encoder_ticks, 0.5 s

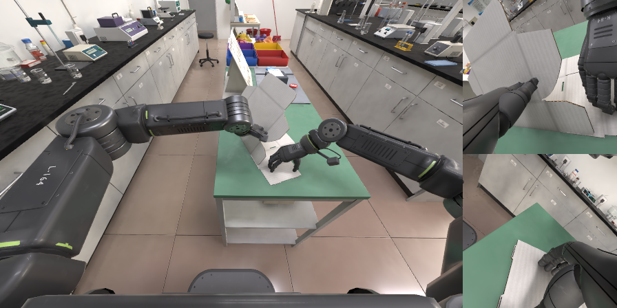R joints 72 61 -80 104 110 -61 -55, 463 -190 814, 0 1 -100, 3 100 1, 71, tips 12 -2 105, 18 81 105, 3 81 105, -11 81 102, -23 81 90. L joints 90 17 -91 98 60 -68 58, 522 -69 880, -2 1 -100, -87 49 2, 23, tips 46 -87 63, 23 -120 82, 7 -125 90, -15 -119 86, -33 -103 71. Torso joints 602. Base. Head 0 48. Camera 131 -1 1270, 67 0 -75, 0 -100 0
2872,2742,1132,3230,3301,1351,1427,71,12,-2,105,18,81,105,3,81,105,-11,81,102,-23,81,90,3074,2241,1015,3164,2733,1275,2704,23,46,-87,63,23,-120,82,7,-125,90,-15,-119,86,-33,-103,71,602,0,0,2048,2047,2595

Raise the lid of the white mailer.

2867,2734,1123,3224,3289,1350,1429,71,13,-2,105,18,81,105,5,81,107,-10,82,102,-23,81,89,3081,2249,1004,3173,2734,1288,2708,25,47,-87,63,22,-121,81,4,-129,85,-15,-120,84,-33,-103,72,604,0,0,2048,2046,2595
